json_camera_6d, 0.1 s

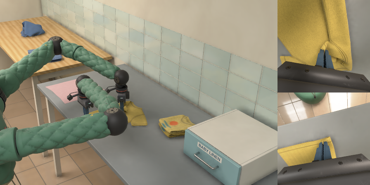R -301 132 1948, -1 89 45, -56 -38 74, 3. L -100 100 2011, 0 89 45, -3 -45 89, 4. Base. Camera 1020, 1 -89 -45
{"right": {"position": [-0.301, 0.132, 1.948], "rotation": [-0.832, 0.245, -0.499, -0.555, -0.376, 0.742], "gripper": 0.003}, "left": {"position": [-0.100, 0.100, 2.011], "rotation": [-1.000, 0.009, -0.029, -0.030, -0.449, 0.893], "gripper": 0.004}, "base": [0.000, 0.000, 0.000]}

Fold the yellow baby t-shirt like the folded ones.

{"right": {"position": [-0.300, 0.132, 1.947], "rotation": [-0.832, 0.245, -0.498, -0.555, -0.376, 0.742], "gripper": 0.014}, "left": {"position": [-0.100, 0.100, 2.008], "rotation": [-0.999, 0.011, -0.033, -0.034, -0.455, 0.890], "gripper": 0.014}, "base": [0.000, 0.000, 0.000]}
